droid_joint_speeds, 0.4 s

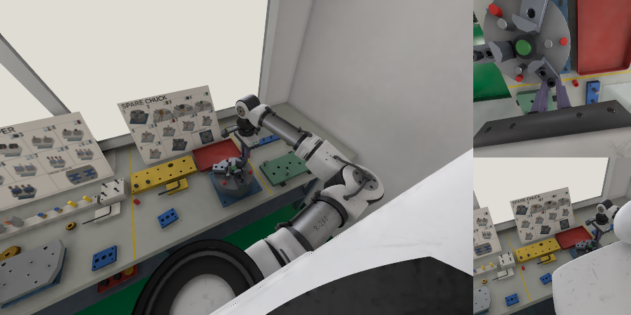R joints 87 87 -83 107 89 -97 -75, 643 -269 976, 0 0 -100, 100 8 0, 15. Torso joints 688. Base. Head -26 49. Camera 240 -34 1477, 60 -29 -75, -44 -90 0

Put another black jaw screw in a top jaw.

[0.01, -0.03, 0.02, 0.01, -0.02, -0.03, 0.72, 1.00, 0.000, 0.000, 0.000, 0.000, 0.00, 0.00]
